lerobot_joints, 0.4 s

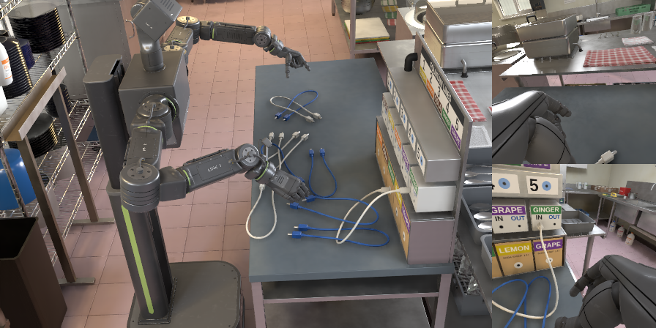R joints 85 93 -95 132 42 -50 109, 469 -334 212, 37 44 -82, 77 -64 0, 18, tips 12 18 105, 13 60 105, 6 37 62, -8 34 55, -18 33 50. L joints 83 92 -93 96 89 -34 44, 511 486 193, 25 -44 -86, -87 -49 0, 61, tips 12 11 103, 13 -89 104, 5 -36 63, -8 -34 56, -18 -33 50. Torso joints 725. Base. Camera 427 -1631 1178, -6 83 -55, 100 2 -9
{"right_j1.pos": 84.9, "right_j2.pos": 93.3, "right_j3.pos": -94.8, "right_j4.pos": 132.4, "right_j5.pos": 42.1, "right_j6.pos": -50.0, "right_j7.pos": 109.4, "right_grip.pos": 22, "right_thumb_x.pos": 12.4, "right_thumb_y.pos": 18.4, "right_thumb_z.pos": 104.8, "right_index_x.pos": 12.6, "right_index_y.pos": 60.3, "right_index_z.pos": 105.3, "right_middle_x.pos": 5.5, "right_middle_y.pos": 36.9, "right_middle_z.pos": 62.0, "right_ring_x.pos": -8.5, "right_ring_y.pos": 34.2, "right_ring_z.pos": 55.2, "right_little_x.pos": -18.1, "right_little_y.pos": 32.8, "right_little_z.pos": 50.0, "left_j1.pos": 83.5, "left_j2.pos": 91.9, "left_j3.pos": -93.5, "left_j4.pos": 96.3, "left_j5.pos": 89.0, "left_j6.pos": -33.6, "left_j7.pos": 44.1, "left_grip.pos": 75, "left_thumb_x.pos": 12.3, "left_thumb_y.pos": 10.6, "left_thumb_z.pos": 103.1, "left_index_x.pos": 12.6, "left_index_y.pos": -89.3, "left_index_z.pos": 103.7, "left_middle_x.pos": 5.1, "left_middle_y.pos": -36.3, "left_middle_z.pos": 63.4, "left_ring_x.pos": -8.1, "left_ring_y.pos": -33.7, "left_ring_z.pos": 55.5, "left_little_x.pos": -18.1, "left_little_y.pos": -32.7, "left_little_z.pos": 50.3, "t1.pos": 724.6, "forward.pos": 0.0, "left.pos": 0.0, "turn_left.pos": 0.0}

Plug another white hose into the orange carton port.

{"right_j1.pos": 84.9, "right_j2.pos": 93.3, "right_j3.pos": -94.8, "right_j4.pos": 132.3, "right_j5.pos": 42.1, "right_j6.pos": -50.0, "right_j7.pos": 109.4, "right_grip.pos": 22, "right_thumb_x.pos": 12.5, "right_thumb_y.pos": 18.4, "right_thumb_z.pos": 104.7, "right_index_x.pos": 12.5, "right_index_y.pos": 60.3, "right_index_z.pos": 105.2, "right_middle_x.pos": 5.5, "right_middle_y.pos": 36.9, "right_middle_z.pos": 62.1, "right_ring_x.pos": -8.4, "right_ring_y.pos": 34.2, "right_ring_z.pos": 55.3, "right_little_x.pos": -17.9, "right_little_y.pos": 32.8, "right_little_z.pos": 50.1, "left_j1.pos": 80.3, "left_j2.pos": 89.0, "left_j3.pos": -95.9, "left_j4.pos": 93.7, "left_j5.pos": 86.9, "left_j6.pos": -27.7, "left_j7.pos": 47.7, "left_grip.pos": 63, "left_thumb_x.pos": 12.2, "left_thumb_y.pos": 4.4, "left_thumb_z.pos": 104.6, "left_index_x.pos": 12.7, "left_index_y.pos": -81.0, "left_index_z.pos": 105.5, "left_middle_x.pos": 5.2, "left_middle_y.pos": -36.1, "left_middle_z.pos": 62.6, "left_ring_x.pos": -8.6, "left_ring_y.pos": -33.7, "left_ring_z.pos": 55.5, "left_little_x.pos": -17.4, "left_little_y.pos": -32.7, "left_little_z.pos": 50.2, "t1.pos": 724.6, "forward.pos": 0.0, "left.pos": 0.1, "turn_left.pos": 0.0}
